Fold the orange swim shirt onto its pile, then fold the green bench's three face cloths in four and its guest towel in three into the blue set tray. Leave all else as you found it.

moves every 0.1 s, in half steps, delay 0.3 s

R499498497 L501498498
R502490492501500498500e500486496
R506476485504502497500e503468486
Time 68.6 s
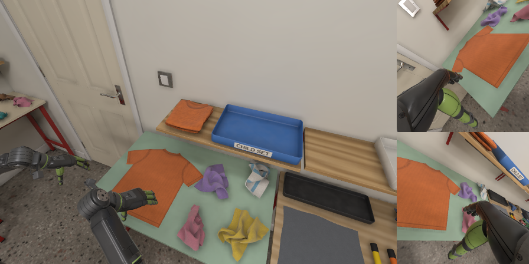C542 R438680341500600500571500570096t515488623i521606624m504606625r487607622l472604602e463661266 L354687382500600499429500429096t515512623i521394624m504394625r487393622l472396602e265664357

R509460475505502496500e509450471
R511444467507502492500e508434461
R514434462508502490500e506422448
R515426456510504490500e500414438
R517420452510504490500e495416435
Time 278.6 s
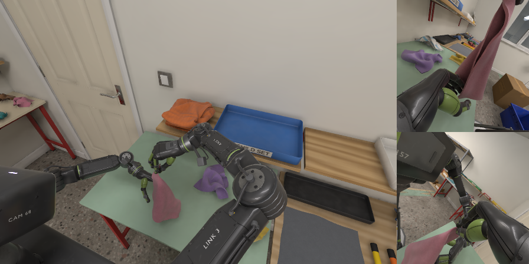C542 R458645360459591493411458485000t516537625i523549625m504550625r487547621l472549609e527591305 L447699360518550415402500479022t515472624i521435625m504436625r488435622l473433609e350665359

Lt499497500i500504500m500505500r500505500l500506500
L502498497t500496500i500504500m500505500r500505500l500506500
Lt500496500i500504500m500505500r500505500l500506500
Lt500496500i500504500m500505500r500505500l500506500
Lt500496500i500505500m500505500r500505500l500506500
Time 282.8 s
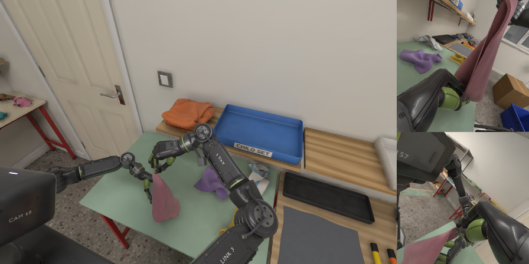C542 R458645360459591493410458485000t516537625i523549625m504550625r487547621l472549609e531634307 L448699359518550415402500479000t515464625i522448626m504451627r488453622l472451610e351665359

Re459556516
Re455552516
Re450548516
R502498497500502500500e462536511 L497496498502498501500
R504500493501506498500e488522498 L488494498503496502500
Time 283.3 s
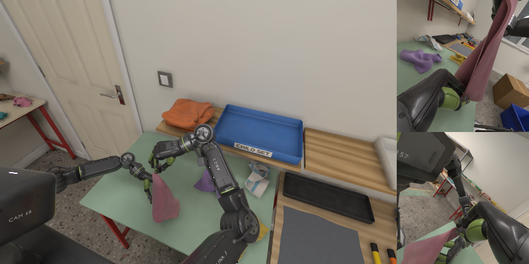C542 R458645360458591493411458485000t516537625i523549625m504550625r487547621l472549609e522649311 L448699359518550415402500479000t515464625i522448626m504451627r488453622l472451610e351665359

R506502490501514498500 L479488497506492501500
R510504487502520497500 L471486498510488503500
R513508484500524496500 L464482498511484504500
R514508483500528496500 L459480500514482503500e436466487
R514510483500530496500 L458478502516482504500
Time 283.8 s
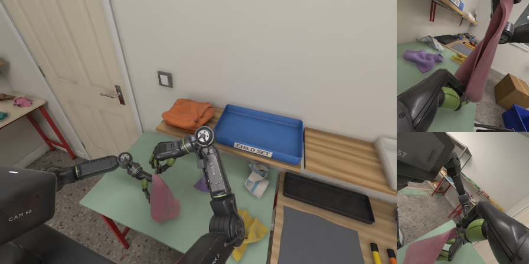C542 R460646359459591497409459494000t516537625i523549625m504550625r487547621l472549609e519656309 L444698359522554419404499474000t515464625i522448626m504451627r488453622l472451610e344663357

R512514482498530495500 L462474502515484506500
R512516482499528493500 L467472502514486508500
R512516482498528492500 L471470502516488509500
R512516482497530494500 L473468503516488509500
R512516482497530494500e517512466 L473468503516488509500
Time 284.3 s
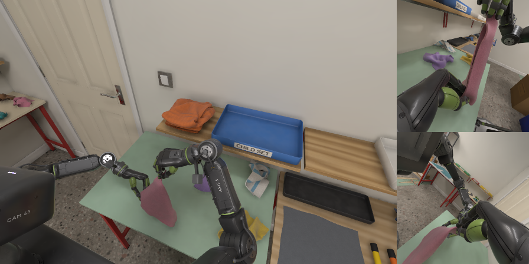C542 R463650355464593506408464517000t516537625i523549625m504550625r487547621l472549609e527660298 L434693361530564430408500460000t515464625i522448626m505451627r488453622l472451610e328653354

R511516481498530492500 L473468503517488510500
R510518483498528492500e510512469 L473468503517488510500
R510518483498528492500e506514473 L476466502517490510500
R507520483497530494500e506512473 L483466502517490510500
R503520486497528494500e467546493 L487466499516488511500
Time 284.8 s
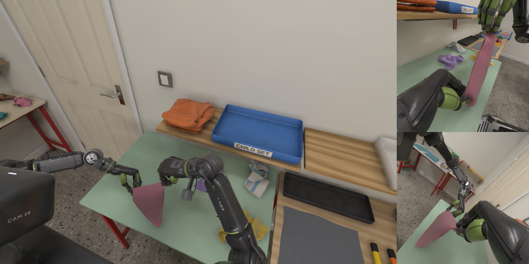C542 R467655351475596513415472545000t516537625i523549625m504550625r487547621l472549609e532663288 L426685363532578446414499448000t515464625i522447626m505451627r488453622l472451610e319643351

R503520486495526493500e399594521 L490464497516488513500
R503524486494528494500e363604529 L493462496516490513500
R503524486492532493500e373578518 L494462499516490513500
R503524486493530492500e398550510 L494462499516488513500
R504520484495526493500e423534503 L495464497515488511500
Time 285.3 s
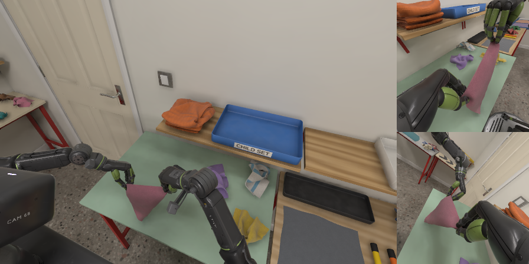C542 R468661348483597514427478564000t516537625i523549625m504551626r487547621l472549609e515680288 L423677364528588461420499441000t515464625i522447626m504451627r488453622l472451610e315636350

R505518487494522494500e445524499 L496470495513492510500i498515494
R503512490496516495500e464514498 L497478496510494508500
R504506493497510496500e479508497 L498484499506496506500
R503502495e491504500
hold
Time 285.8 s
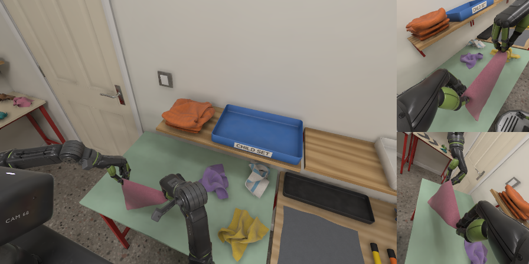C542 R469667345491599512444485581000t515537625i523549625m504552626r487547621l472549609e495689289 L421669364522594475425500433000t515463625i522447626m504451627r488453622l472451610e316633352

hold
hold
hold
hold
hold
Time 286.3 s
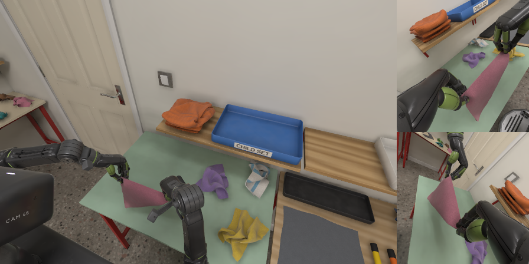C542 R469668344492599512446486583000t515537625i523549625m504552627r487547621l472549609e494690289 L421668364521595477426500432000t515463625i522446627m504450627r488453622l472451610e317633352

hold
hold
hold
hold
hold
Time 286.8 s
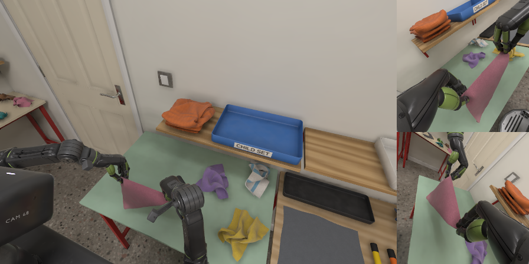C542 R469668344492599512446486583000t515537625i523549625m504552627r487547621l472549609e494690289 L421668364521595477426500432000t515463625i522446627m504450627r488453622l472451610e317633352

hold
R502500501502498501500 L500498500503498502500
R502500505503496502500e516498493 L500498504506494506500
R500498509505492503500e521498491 L501496507506490510500
R500498512506488506500e521498491 L499498511507486513500
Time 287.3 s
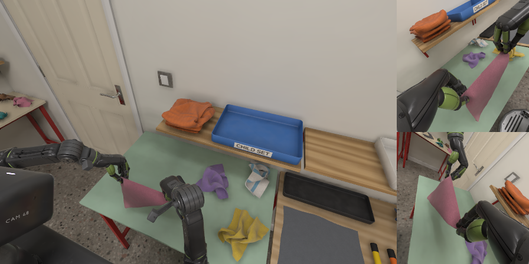C542 R469668345492599512446485583000t515537625i523549625m504552626r487547621l472549609e494690289 L421668365520595478427500432000t515463625i522446627m504450627r488453622l472451610e317633352

R499498513508486507500e526498487 L498498512510484515500
R498498515510486508500e534496485 L499498513512484516500
R497498517511484509500e537494484 L499496513511484518500
R497498517510484510500e533494486 L499496513511482518500
R497498517510484510500e519496490 L499496513514482517500
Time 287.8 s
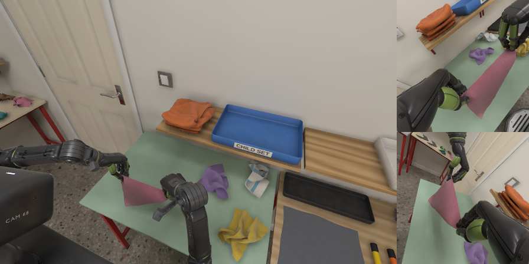C542 R468668348486598516440479577000t515537625i523549625m504552626r487547621l472549609e500689286 L420668368512598487435498424000t515463625i522447627m504450627r488453622l472451610e323633357

R497498517510484508500 L499498513514482517500
R497498517510486508500 L499496513511482518500
R497498517510486510500 L499498513511482518500
R497498514509486509500 L501498514512484516500
R497498514508488507500 L500498512510486515500
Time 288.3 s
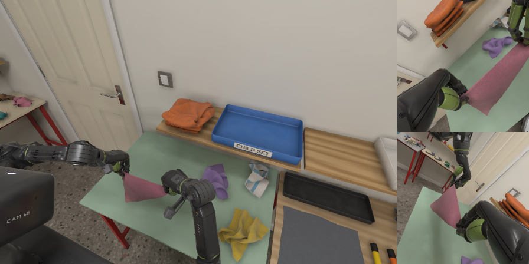C542 R467668354475594522431467565000t515537625i523549625m504551626r487547621l472549609e504688284 L419668374496600500451498413000t514463625i522447626m504450627r488453622l472451610e334633365

R497498510507492504500 L501498507508488511500
R499498506504494505500 L500498504505492507500
R499498502 L500498500503496504500
L501498498
hold
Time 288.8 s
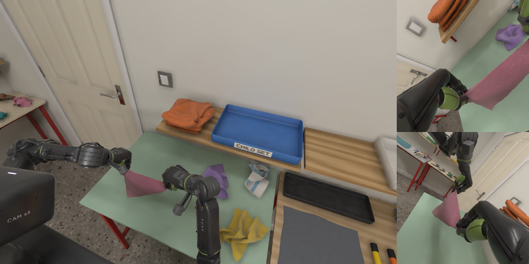C542 R466668358467591525428459556000t515537625i523549625m504551626r487547621l472549609e503689285 L419668377485599506462500408000t514463625i522447626m504450627r488453622l472451610e342632369

hold
hold
hold
hold
hold
R499494497502496501500 L501502498497504496500
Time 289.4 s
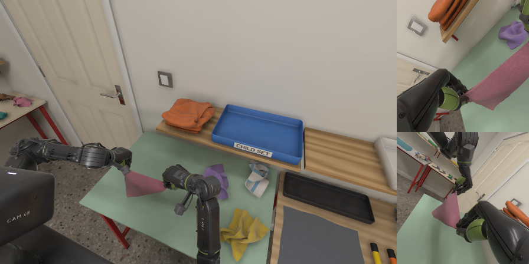C542 R466668358467591525428458555000t515537625i523549625m504551626r487547621l472549609e503689285 L419668377484599507462500407000t514463625i522447626m504450627r488453622l472451610e343632369

R499490497502492501500 L502506497496506491500
R499484497500490500500 L503514495492510486500
R501480498500488500500 L505518496488514480500
R501476498500484500500 L506522497486518476500
R499474497500482500500e523474524 L506524497484520475500
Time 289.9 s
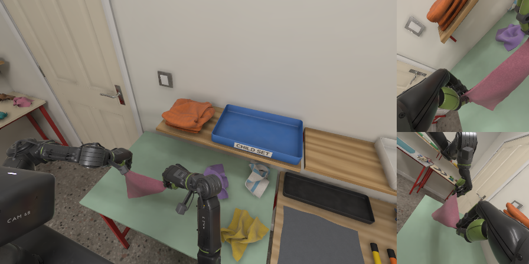C542 R465666358465591524425458551000t515537625i523549625m504551626r487547621l472549609e503687287 L420670377492600502456499410000t514463625i522447626m504450627r488453622l472451610e339634367

R498474499500480500500e534470521 L509526496485520473500
R501474498502480501500e526472524 L510526494485518473500
R501474498502482501500 L509526496483518472500
R499474497500482500500 L509526496483520472500
R496476500500480500500 L517526494482518474500
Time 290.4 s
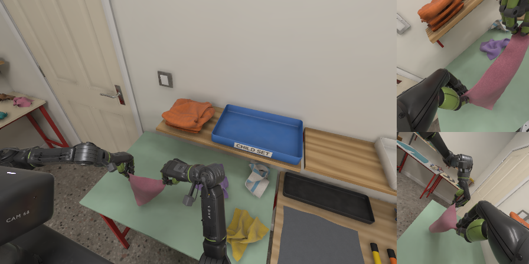C542 R465660358462591518418458538000t515537625i523549625m504551626r487547621l472549609e509681293 L422677376512599489442498418000t515463625i522447626m504450627r488453622l472451610e326637358

R495478502500478500500e512470527 L525526491479518477500e497508494
R495478502500478500500e521466523 L531526490478518478500
R496478500500478500500e517468523 L531526490478518478500
R494478499500478500500e512468523 L532528488476518477500
R493478501500480500500e512464523 L531526490476516477500
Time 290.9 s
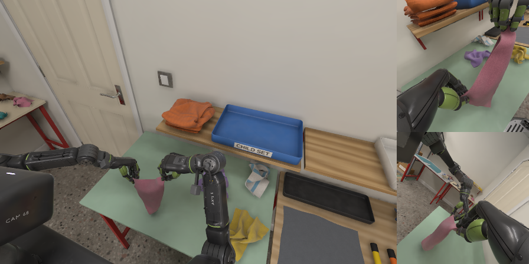C542 R464653359459591510412458520000t515537625i523549625m504550626r487547621l472549609e512673300 L429684373531588465427498431000t515463625i522447626m505451627r488453622l472451610e322640355

R493478501500480500500e507466524 L531524490478516478500
R491480500502478501500e507466524 L535524490478518478500
R488482500500476500500e507464524 L545522486475518479500
R488484500500478500500e507462524 L550520484473518483500
R487486502500478500500e504464521 L548518483476516486500
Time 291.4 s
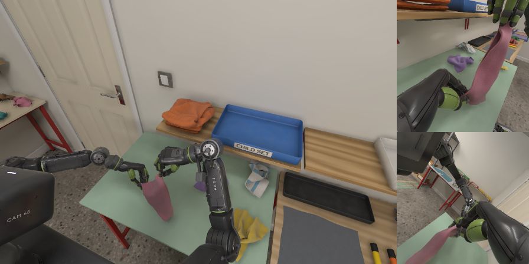C542 R462649359458591502409458503000t515537625i523548625m504550626r487547621l472549609e515664306 L437691370539572443418499443000t515463625i522447626m505451626r488453622l472451610e328649356

R488490500500480500500e497470521 L543514485479514488500
R489490499500486500500e495478518 L533510486484510489500
R492494498500490500500e499484511 L524506490489508491500
R497494498 L513504493493504496500m500508496
hold
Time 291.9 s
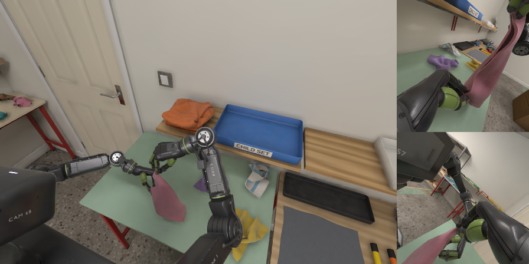C542 R458646360458591494410458487000t515537625i523548625m504550626r487547621l472549609e516656312 L449695366538553424411500455000t515463625i522447626m505451626r488453622l472451610e342661358

hold
hold
hold
Lt501482493i499510496m501503497r500497500l500497500
Lt500496497i499498499m500491500r500490500l499488501
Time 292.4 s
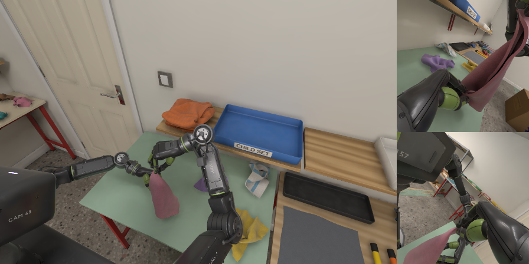C542 R458645360458591493411458485000t515537625i523548625m504550626r487547621l472549609e516655313 L450696366537550422410500457000t515463625i522447626m503451626r488453622l472451610e345663358

Lt500508499i499490500m500481502r499479502l499482500
Lt499511499i499486499m500486499r500486500l500486500
Lt500512500i500486499m501489498l501494499
Lt500506500i500493499m501496498r500496499l501495499
Lt500501500i500499500m500498500
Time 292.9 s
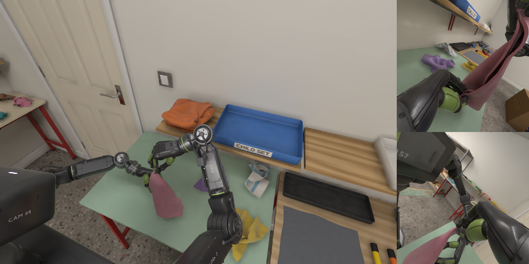C542 R458645360458591493411458485000t515537625i523548625m504550625r487547621l472549609e516655313 L450696366537550422410500457017t515469624i521439626m504436627r487436623l471435610e345663358

hold
hold
hold
L499496502
L496494507
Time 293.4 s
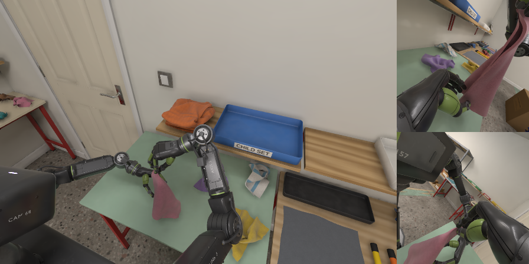C542 R458645360458591493411458485000t515537625i523548625m504550625r487547621l472549609e516655313 L450695366537550422410500457027t515474624i521433625m504432625r487432622l472430609e345663358

L492492514
L489492516
L488492518
L488492518
L491492516
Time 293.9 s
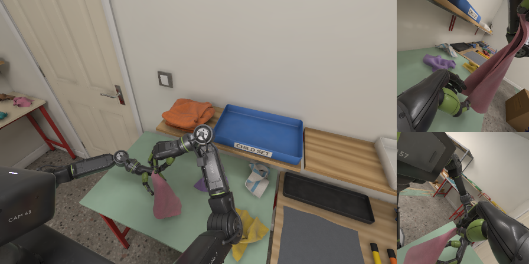C542 R458645360458591493411458485000t515537625i523548625m504550625r487547621l472549609e516655313 L449694369537550422410500457027t515474624i521433625m504432625r487432622l472430609e344662358

L493494512
L496496507
hold
hold
hold
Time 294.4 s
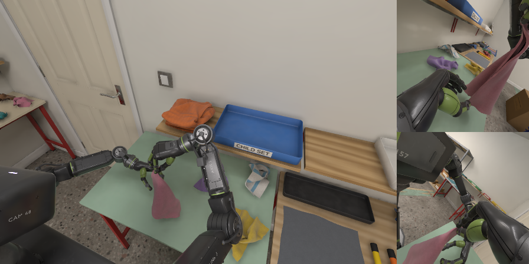C542 R458645360458591493411458485000t515537625i523548625m504550625r487547621l472549609e516655313 L446693373537550422410500457027t515474624i521433625m504432625r487432622l472430609e345662359

hold
hold
L502498497
hold
hold
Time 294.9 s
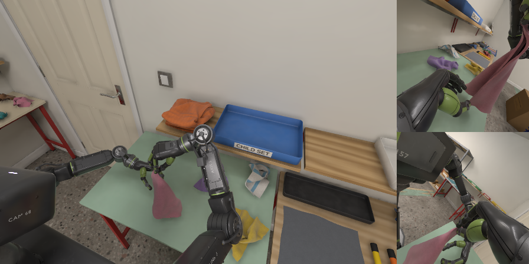C542 R458645360458591493411458485000t515537625i523548625m504550625r487547621l472549609e516655313 L446693373537550422410500457027t515474624i521433625m504432625r487432622l472430609e345662359

hold
hold
hold
hold
hold
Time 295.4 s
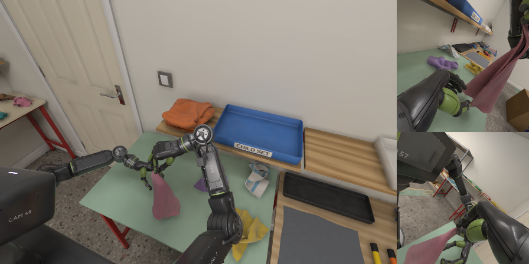C542 R458645360458591493411458485000t515537625i523548625m504550625r487547621l472549609e516655313 L447693373537550422410500457027t515474624i521433625m504432625r487432622l472430609e345662359

hold
hold
hold
hold
hold
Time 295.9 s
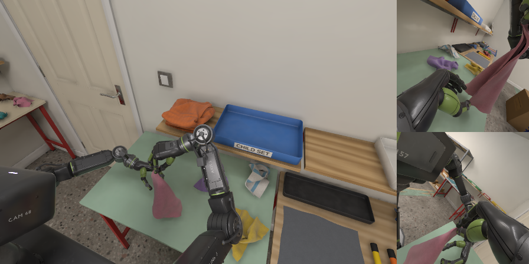C542 R458645360458591493411458485000t515537625i523548625m504550625r487547621l472549609e516655313 L447693373537550422410500457027t515474624i521433625m504432625r487432622l472430609e345662359

hold
hold
hold
hold
hold
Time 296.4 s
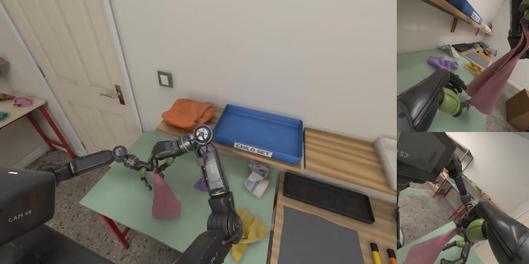C542 R458645360458591493411458485000t515537625i523548625m504550625r487547621l472549609e516655313 L447693373537550422410500457027t515474624i521433625m504432625r487432622l472430609e345662359

hold
hold
hold
hold
hold
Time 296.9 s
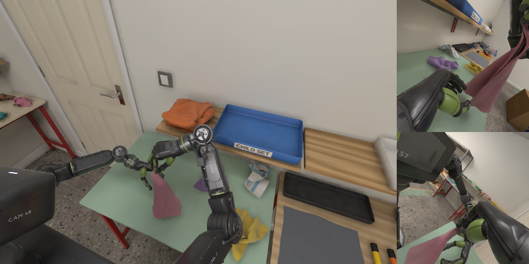C542 R458645360458591493411458485000t515537625i523548625m504550625r487547621l472549609e516655313 L447693373537550422410500457027t515474624i521433625m504432625r487432622l472430609e345662359

hold
hold
hold
hold
hold
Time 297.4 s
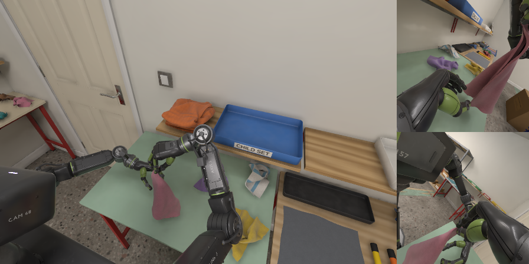C542 R458645360458591493411458485000t515537625i523548625m504550625r487547621l472549609e516655313 L447693373537550422410500457027t515474624i521433625m504432625r487432622l472430609e345662359

hold
hold
hold
hold
hold
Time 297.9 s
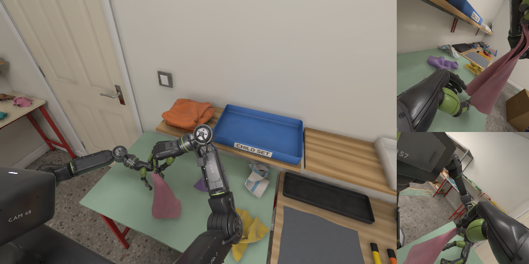C542 R458645360458591493411458485000t515537625i523548625m504550625r487547621l472549609e516655313 L447693373537550422410500457027t515474624i521433625m504432625r487432622l472430609e345662359

hold
hold
hold
hold
hold
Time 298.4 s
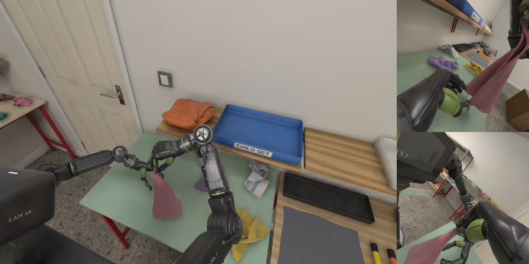C542 R458645360458591493411458485000t515537625i523548625m504550625r487547621l472549609e516655313 L447693373537550422410500457027t515474624i521433625m504432625r487432622l472430609e345662359

hold
hold
hold
hold
L499502493500504500500
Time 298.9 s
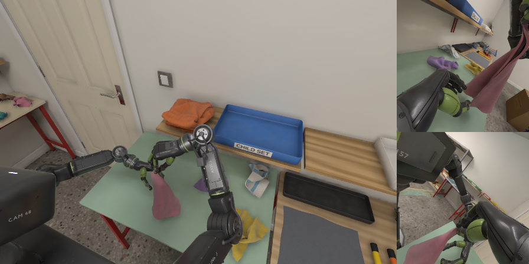C542 R458645360458591493411458485000t515537625i523548625m504550625r487547621l472549609e516655313 L447693373537550422410500457027t515474624i521433625m504432625r487432622l472430609e345662359

L498508487500510500500
L498514483500514500500
L497516480502518501500
L497516477502518501500
L498512476501516498500
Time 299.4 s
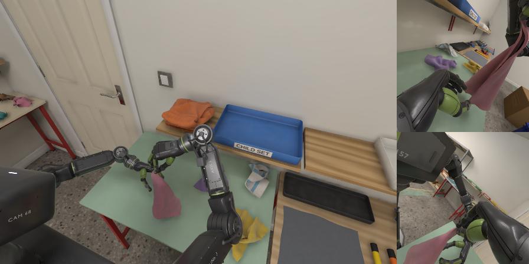C542 R458645360458591493411458485000t515537625i523548625m504550625r487547621l472549609e516655313 L446695371532550420407500463027t515474624i521433625m504432625r487432622l472430609e347663359

L499506472
L499500469
L492500473
L489498475
L486498483
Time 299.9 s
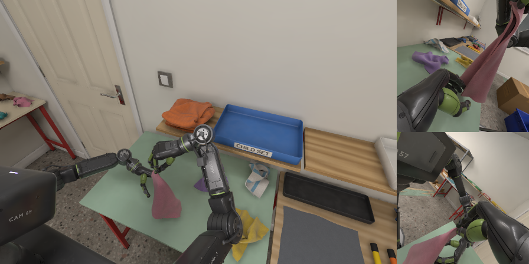C542 R458645360458591493411458485000t515537625i523548625m504550625r487547621l472549609e516655313 L445698364524550417404501473027t515474624i521433625m504432625r487432622l472430609e348664358

L488498489
L492498493
hold
hold
hold
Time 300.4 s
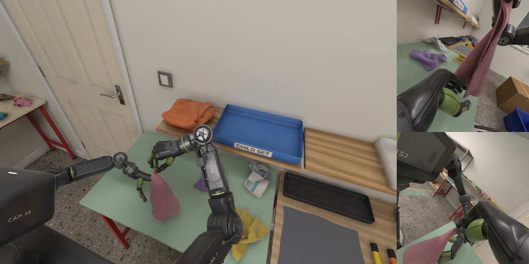C542 R458645360458591493411458485000t515537625i523548625m504550625r487547621l472549609e516655313 L442699361524550417404500472027t515474624i521433625m504432625r487432622l472430609e344664356

hold
hold
hold
hold
hold
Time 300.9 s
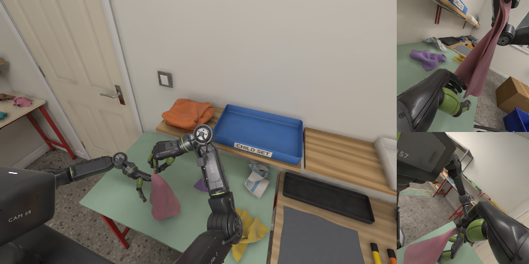C542 R458645360458591493411458485000t515537625i523548625m504550625r487547621l472549609e516655313 L442699361524550417404501473027t515474624i521433625m504432625r487432622l472430609e344664356

hold
hold
hold
hold
hold
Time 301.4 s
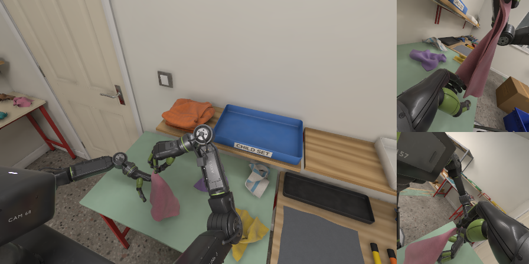C542 R458645360458591493411458485000t515537625i523548625m504550625r487547621l472549609e516655313 L442699361524550417404501473027t515474624i521433625m504432625r487432622l472430609e344664356

hold
hold
hold
hold
hold
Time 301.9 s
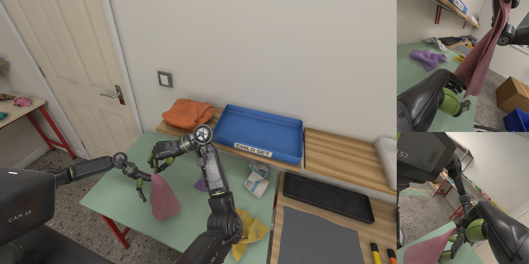C542 R458645360458591493411458485000t515537625i523548625m504550625r487547621l472549609e516655313 L442699361524550417404501473027t515474624i521433625m504432625r487432622l472430609e344664356

hold
hold
hold
hold
L500500496498494499500e495494502
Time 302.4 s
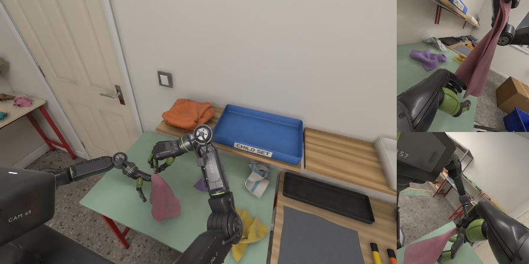C542 R458645360458591493411458485000t515537625i523548625m504550625r487547621l472549609e516655313 L442699361524550417404501473027t515474624i521433625m504432625r487432622l472430609e344664356

L498500495496488500500e485496494
L495502493494482499500
L493504492493478496500
L494504490493476496500
L496502491493476496500
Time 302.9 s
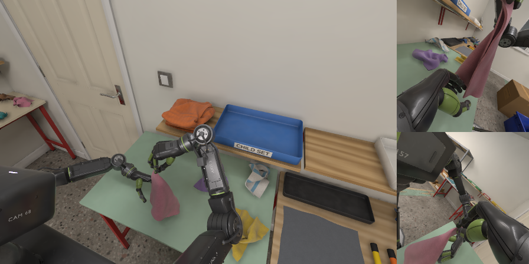C542 R458645360458591493411458485000t515537625i523548625m504550625r487547621l472549609e516654312 L442699360533547418407500463027t515474624i521433625m504432625r487432622l472430609e340664355

L497504489491476495500
L497504489491476495500
L496502491493480496500
L497502494497484498500
hold
